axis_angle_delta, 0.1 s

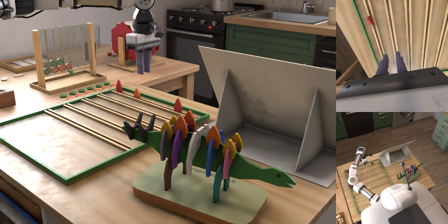R 861 -46 154, -1 0 -100, -100 5 1, 21. Base. Camera -56 -838 487, 74 56 -37, 60 -80 0

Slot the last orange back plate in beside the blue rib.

position: 3.3 4.5 -2.2; rotation: 0.27 -0.36 -0.89 1.1
base: 0.0 0.0 0.0
